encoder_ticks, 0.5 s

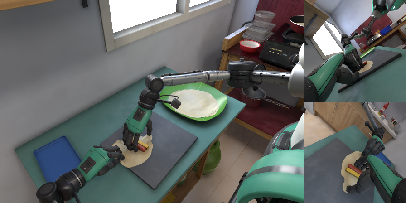R joints 76 14 -75 77 88 -67 -39, 488 95 33, 0 -6 -100, -9 99 -6, 71, tips 15 4 124, 21 89 126, 4 90 125, -13 89 121, -28 90 109. L joints 44 53 -46 70 149 -79 -102, 489 207 35, 2 -73 -68, -3 68 -73, 0, tips 15 -43 123, 24 -56 125, 6 -56 124, -10 -42 58, -21 -41 52. Torso joints 230. Base. Camera 150 411 611, 51 -57 -65, -74 -67 0
2911,2209,1193,2929,3044,1288,1602,71,15,4,124,21,89,126,4,90,125,-13,89,121,-28,90,109,2543,2648,1523,2846,3746,1154,885,0,15,-43,123,24,-56,125,6,-56,124,-10,-42,58,-21,-41,52,230,0,0,2048

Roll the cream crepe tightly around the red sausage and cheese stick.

2910,2195,1191,2925,3037,1294,1611,50,15,15,125,21,79,126,4,78,125,-13,78,121,-28,79,109,2517,2619,1570,2819,3742,1123,878,0,16,-44,122,23,-54,124,6,-55,124,-10,-43,58,-21,-42,52,230,0,0,2048
